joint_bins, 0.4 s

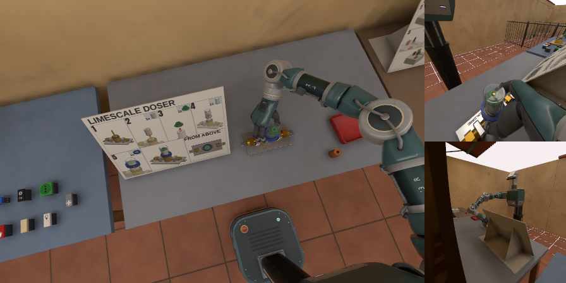R joints 88 7 -124 42 -26 96 98, 514 -16 73, -49 -25 -84, -46 89 1, 55, tips 15 13 124, 24 83 125, 6 83 125, -10 40 65, -21 39 59. Torso joints 710. Base. Camera 329 243 832, 27 -6 -96, -25 -97 -1

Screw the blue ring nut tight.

129 131 128 133 128 123 131 93 130 149 122 127 116 126 128 117 126 128 128 125 129 129 125 128 128 128 128
